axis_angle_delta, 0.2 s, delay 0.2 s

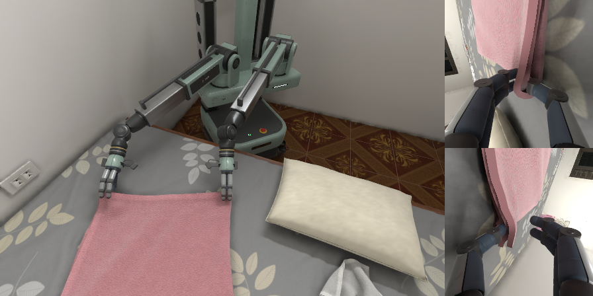R 508 -821 64, 81 -41 -41, 46 3 89, 36, tips 0 -27 146, 12 26 147, -12 26 147. L 666 -415 36, 74 -31 -60, -55 23 -80, 0, tips 0 11 146, 12 -6 147, -12 -7 147. Camera 1068 -612 775, -63 28 -73, 39 92 1

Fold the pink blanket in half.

right position: 1.2 -0.6 0.3; rotation: 0.44 0.89 -0.05 8.2; gripper: 2.0; thumb: 0.0 0.8 0.0; index: 0.0 -1.0 0.0; middle: 0.0 -1.1 -0.1
left position: 0.0 0.0 0.0; rotation: 0.98 0.18 -0.13 0.1; thumb: 0.0 -3.0 -1.8; index: 0.0 2.3 -1.2; middle: 0.0 2.4 -1.3
